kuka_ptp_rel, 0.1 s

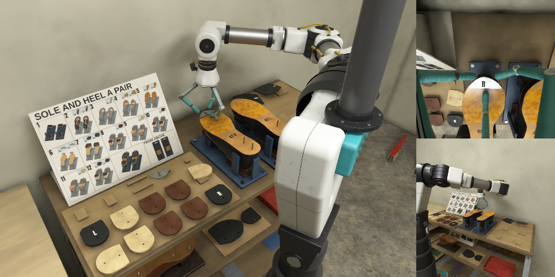R joints 63 67 -62 99 -101 92 -11, 494 -349 104, 3 0 -100, -77 -64 -2, 44, tips 0 -28 167, 25 14 168, -25 14 168. Torso joints 364. Base. Camera -67 510 823, 42 -66 -62, -84 -54 0

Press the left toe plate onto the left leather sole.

PTP_REL {A1 0.94, A2 -0.72, A3 0.30, A4 0.62, A5 0.30, A6 1.42, A7 0.69}
GRIP(43.7)
